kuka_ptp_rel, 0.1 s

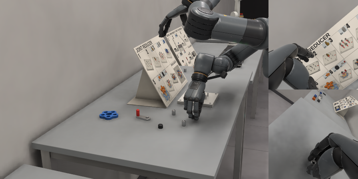R joints 50 7 -71 104 40 -68 18, 355 252 844, 0 0 -100, 18 98 0, 8, tips 16 33 123, 24 58 125, 6 58 124, -13 40 64. L joints 87 62 -55 129 73 -96 83, 503 51 1134, 0 0 -100, -100 0 0, 96, tips 17 13 122, 29 -106 123, 6 -107 125, -18 -107 121. Torso joints 607. Camera 48 1517 1373, 39 -87 -31, -91 -40 -3

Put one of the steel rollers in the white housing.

R: PTP_REL {A1 -0.37, A2 1.14, A3 0.45, A4 2.45, A5 -0.26, A6 -1.31, A7 0.98}
R: GRIP(0.0)
R: SET_ring({ring_x 0.0, ring_y 0.0, ring_z -0.9})
L: PTP_REL {A1 0.03, A2 -0.05, A3 -0.02, A4 -0.01, A5 0.00, A6 -0.03, A7 0.02}
